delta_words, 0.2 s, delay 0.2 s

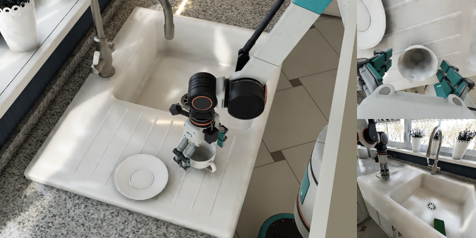R 50 1037 765, 0 100 0, 74 0 67, 120. Camera 1948, -1 76 65, 100 1 0

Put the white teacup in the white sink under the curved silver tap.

R right 0 tipaway 0 close 39
